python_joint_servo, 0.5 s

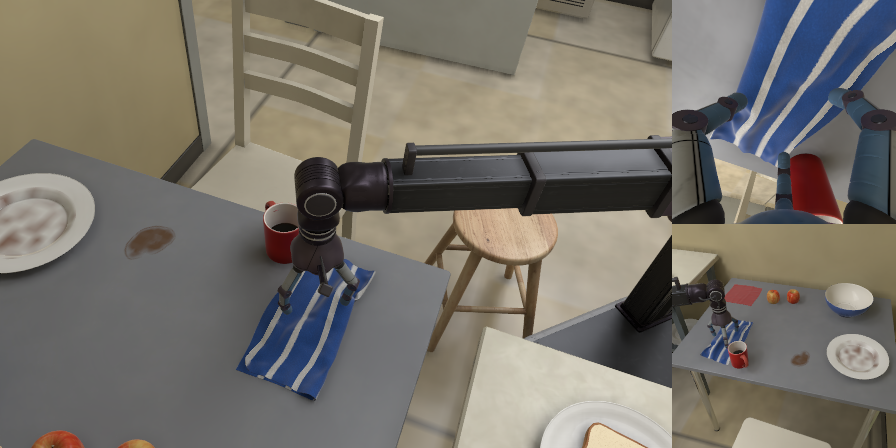R joints 18 192 192 1 -91 26, 831 -254 49, 0 2 -100, 71 -70 -2, 105, tips 0 -54 147, 55 31 147, -55 32 147. Torso joints 545. Camera 1090 312 897, -31 -60 -73, -91 41 5
arm.servo_j([0.319, 0.192, 0.192, 0.017, -1.581, 0.462])
arm.gripper.move(0.105)
arm.move_thumb(0.000, -0.054, 0.147)
arm.move_index(0.055, 0.031, 0.147)
arm.move_middle(-0.055, 0.032, 0.147)
torso.move(0.545)

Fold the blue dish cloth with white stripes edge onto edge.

arm.servo_j([0.334, 0.188, 0.188, 0.012, -1.593, 0.438])
